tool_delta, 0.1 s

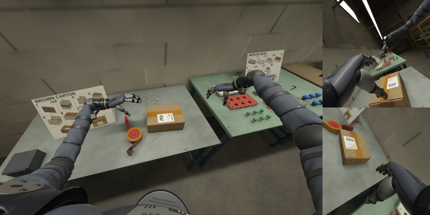R 346 474 506, -1 100 1, -78 -1 63, 90, tips 15 -5 124, 21 99 126, 4 100 125, -12 100 122, -28 99 105. L -159 472 435, 75 66 5, -63 74 -24, 96, tips 15 12 123, 21 -106 124, 4 -106 125, -12 -106 122, -28 -102 103. Base. Head 9 47. Camera 1512, 0 73 68, 100 0 0

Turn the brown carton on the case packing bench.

R502505504500501504479t500512500i500489500m500488500r500488500l500489504 L495504506498497488478t500484501i500517501m500512500r500510500l500510505 B500500500
